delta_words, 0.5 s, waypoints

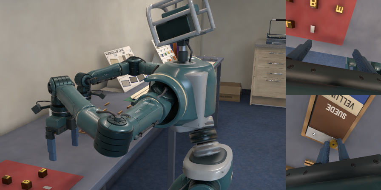R -264 523 1417, 1 100 0, 31 0 -95, 22. L -251 442 959, 0 100 0, 38 0 93, 109. Base. Camera 557, 0 26 97, 100 0 0

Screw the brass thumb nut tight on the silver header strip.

R right 0 cw 63 close 12 L right 0 B500500500
